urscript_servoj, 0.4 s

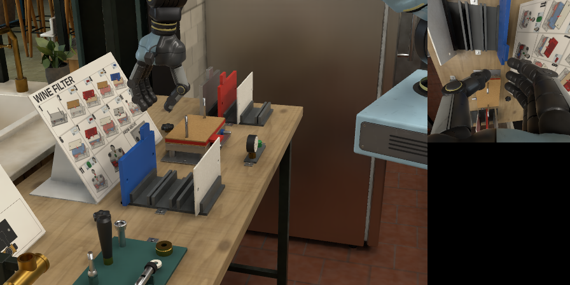R joints -55 47 -57 107 56 48 -47, 715 171 213, 14 3 -99, 94 31 14, 30, tips 0 -28 175, 30 26 178, 0 25 178, -30 26 178. Torso joints 630. Camera -209 1205 684, 54 -74 -39, -81 -58 -2
servoj([-0.9651, 0.8206, -0.9907, 1.8657, 0.9715, 0.8411, -0.8204])
rq_move(205)
set_thumb([0.000, -0.028, 0.175])
set_index([0.030, 0.026, 0.178])
set_middle([0.000, 0.025, 0.178])
set_ring([-0.030, 0.026, 0.178])
set_torso([0.630])

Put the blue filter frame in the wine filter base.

servoj([-1.0299, 0.9034, -0.9543, 1.7817, 0.9783, 0.8679, -0.6757])
set_middle([0.000, 0.024, 0.178])
set_ring([-0.030, 0.025, 0.178])
